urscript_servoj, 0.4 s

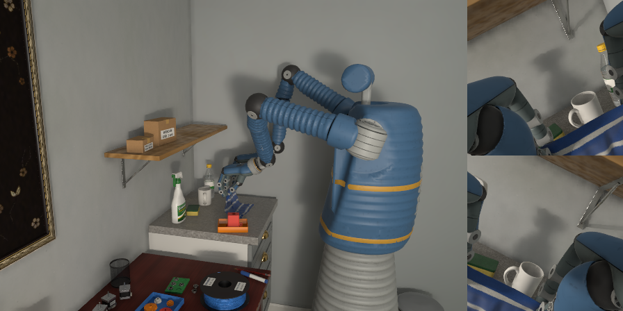R joints 128 15 -10 121 -27 52 10, 688 -373 1016, 34 13 -93, 94 0 34, 0, tips 27 66 199, 37 87 201, 7 81 200, -22 81 193. L joints 108 -11 48 97 40 65 -42, 688 -187 1010, 34 -12 -93, -94 1 -34, 0, tips 26 -65 198, 38 -85 201, 7 -80 200, -22 -81 194. Torso joints 408. Camera 128 1709 1637, 26 -94 -21, -96 -27 0
servoj([2.2285, 0.2696, -0.1828, 2.1058, -0.4644, 0.9137, 0.1728]) # right
rq_move(255) # right
set_thumb([0.027, 0.066, 0.199]) # right
set_index([0.037, 0.087, 0.201]) # right
set_middle([0.007, 0.081, 0.200]) # right
set_ring([-0.022, 0.081, 0.193]) # right
servoj([1.8781, -0.2002, 0.8329, 1.6886, 0.6945, 1.1415, -0.7401]) # left
rq_move(255) # left
set_thumb([0.026, -0.065, 0.198]) # left
set_index([0.038, -0.085, 0.201]) # left
set_middle([0.007, -0.080, 0.200]) # left
set_ring([-0.022, -0.081, 0.194]) # left
set_torso([0.408])

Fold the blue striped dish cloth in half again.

servoj([2.1599, 0.2606, -0.1612, 2.0198, -0.4536, 0.8999, 0.1903]) # right
set_thumb([0.030, 0.095, 0.187]) # right
set_index([0.036, 0.067, 0.193]) # right
set_middle([0.008, 0.073, 0.195]) # right
set_ring([-0.022, 0.080, 0.194]) # right
servoj([1.8273, -0.2028, 0.8022, 1.6111, 0.6574, 1.0979, -0.7466]) # left
set_thumb([0.029, -0.093, 0.188]) # left
set_index([0.036, -0.067, 0.194]) # left
set_middle([0.008, -0.073, 0.196]) # left
set_ring([-0.022, -0.082, 0.194]) # left
